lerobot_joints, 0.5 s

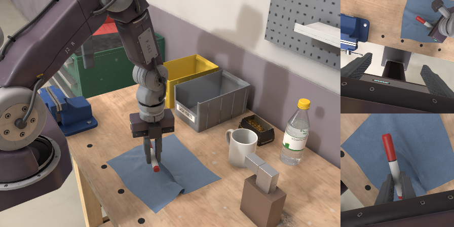R joints -17 49 113 1 18 124, 395 -86 953, 0 1 -100, 95 -31 0, 16. L joints -31 -6 118 0 67 31, 275 59 1240, 0 0 -100, 0 -100 0, 110. Torso joints 814. Camera 43 -729 1582, 45 71 -55, 85 -53 0
{"right_j1.pos": -16.7, "right_j2.pos": 49.0, "right_j3.pos": 112.7, "right_j4.pos": 0.8, "right_j5.pos": 18.0, "right_j6.pos": 123.9, "right_grip.pos": 15, "left_j1.pos": -30.9, "left_j2.pos": -5.6, "left_j3.pos": 118.3, "left_j4.pos": 0.0, "left_j5.pos": 67.3, "left_j6.pos": 30.9, "left_grip.pos": 100, "t1.pos": 813.5}

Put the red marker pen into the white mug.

{"right_j1.pos": -16.7, "right_j2.pos": 47.3, "right_j3.pos": 113.1, "right_j4.pos": 0.7, "right_j5.pos": 19.4, "right_j6.pos": 124.0, "right_grip.pos": 12, "left_j1.pos": -30.9, "left_j2.pos": -5.8, "left_j3.pos": 118.0, "left_j4.pos": 0.0, "left_j5.pos": 67.8, "left_j6.pos": 31.0, "left_grip.pos": 100, "t1.pos": 804.4}
